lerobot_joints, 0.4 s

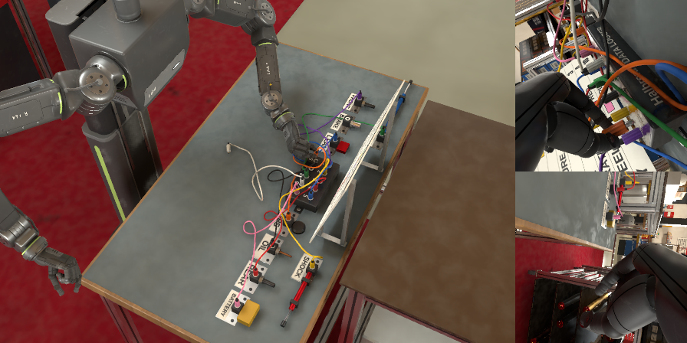R joints 50 122 -130 113 -107 -42 123, 156 -555 123, 44 -55 -71, 78 62 0, 12, tips 13 22 105, 13 57 105, 6 36 62, -8 34 56, -18 33 50. L joints 28 52 -75 105 -55 -27 31, 506 157 72, 92 15 -36, -16 99 0, 3, tips 13 -27 106, 14 -47 106, 5 -38 54, -8 -36 48, -18 -34 44. Torso joints 761. Base. Camera 900 -897 1381, -31 55 -78, 89 46 -3
{"right_j1.pos": 49.8, "right_j2.pos": 121.6, "right_j3.pos": -129.8, "right_j4.pos": 112.5, "right_j5.pos": -106.7, "right_j6.pos": -41.9, "right_j7.pos": 123.3, "right_grip.pos": 15, "right_thumb_x.pos": 13.0, "right_thumb_y.pos": 21.9, "right_thumb_z.pos": 104.5, "right_index_x.pos": 12.5, "right_index_y.pos": 57.0, "right_index_z.pos": 105.0, "right_middle_x.pos": 5.5, "right_middle_y.pos": 36.4, "right_middle_z.pos": 62.4, "right_ring_x.pos": -8.3, "right_ring_y.pos": 34.2, "right_ring_z.pos": 55.8, "right_little_x.pos": -18.1, "right_little_y.pos": 33.0, "right_little_z.pos": 50.0, "left_j1.pos": 27.8, "left_j2.pos": 52.0, "left_j3.pos": -74.6, "left_j4.pos": 104.7, "left_j5.pos": -55.0, "left_j6.pos": -26.7, "left_j7.pos": 31.3, "left_grip.pos": 3, "left_thumb_x.pos": 13.1, "left_thumb_y.pos": -27.2, "left_thumb_z.pos": 105.9, "left_index_x.pos": 13.9, "left_index_y.pos": -47.3, "left_index_z.pos": 106.1, "left_middle_x.pos": 5.2, "left_middle_y.pos": -37.6, "left_middle_z.pos": 54.2, "left_ring_x.pos": -8.3, "left_ring_y.pos": -35.7, "left_ring_z.pos": 48.0, "left_little_x.pos": -18.2, "left_little_y.pos": -34.4, "left_little_z.pos": 43.8, "t1.pos": 760.5, "forward.pos": 0.0, "left.pos": 0.0, "turn_left.pos": 0.0}

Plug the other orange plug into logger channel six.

{"right_j1.pos": 49.8, "right_j2.pos": 121.6, "right_j3.pos": -129.8, "right_j4.pos": 112.5, "right_j5.pos": -106.7, "right_j6.pos": -41.9, "right_j7.pos": 123.3, "right_grip.pos": 15, "right_thumb_x.pos": 13.0, "right_thumb_y.pos": 22.0, "right_thumb_z.pos": 104.5, "right_index_x.pos": 12.7, "right_index_y.pos": 56.9, "right_index_z.pos": 105.0, "right_middle_x.pos": 5.2, "right_middle_y.pos": 36.6, "right_middle_z.pos": 62.1, "right_ring_x.pos": -8.3, "right_ring_y.pos": 33.9, "right_ring_z.pos": 55.2, "right_little_x.pos": -17.9, "right_little_y.pos": 33.0, "right_little_z.pos": 49.8, "left_j1.pos": 28.2, "left_j2.pos": 51.0, "left_j3.pos": -74.3, "left_j4.pos": 103.1, "left_j5.pos": -55.3, "left_j6.pos": -25.9, "left_j7.pos": 31.6, "left_grip.pos": 0, "left_thumb_x.pos": 14.6, "left_thumb_y.pos": -39.0, "left_thumb_z.pos": 102.9, "left_index_x.pos": 15.4, "left_index_y.pos": -36.2, "left_index_z.pos": 102.3, "left_middle_x.pos": 5.2, "left_middle_y.pos": -37.5, "left_middle_z.pos": 54.1, "left_ring_x.pos": -8.4, "left_ring_y.pos": -35.9, "left_ring_z.pos": 48.6, "left_little_x.pos": -17.7, "left_little_y.pos": -34.6, "left_little_z.pos": 44.6, "t1.pos": 760.5, "forward.pos": 0.1, "left.pos": 0.0, "turn_left.pos": 0.0}
